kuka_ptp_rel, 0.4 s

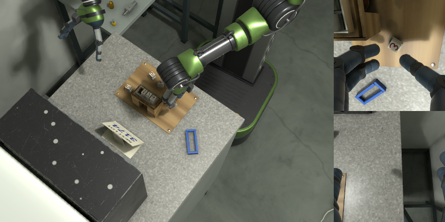R joints 34 -2 100 50 -89 47, 532 -373 170, 62 -8 -78, -5 -100 6, 126, tips 0 -75 146, 12 74 147, -12 74 147. L joints -28 22 62 10 -111 13, 500 -31 72, 16 -11 -98, -95 25 -19, 26, tips 0 22 145, 12 -21 146, -12 -20 146. Torso joints 843. Camera 1011 249 1324, -34 -21 -92, -52 86 0

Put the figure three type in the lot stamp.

L: PTP_REL {A1 0.04, A2 0.15, A3 -0.50, A4 -0.27, A5 0.34, A6 -0.62}
L: GRIP(25.7)
